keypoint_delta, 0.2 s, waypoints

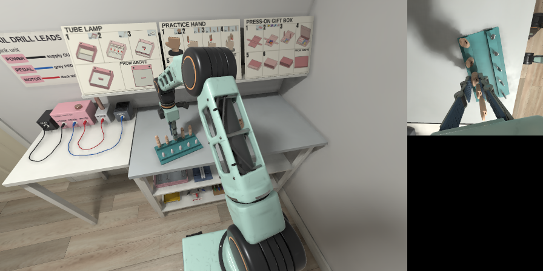R -158 584 576, 0 100 0, 48 -1 -88, 20. Camera 662, 0 72 69, 100 0 0

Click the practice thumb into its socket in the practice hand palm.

R505459500509500483491500517
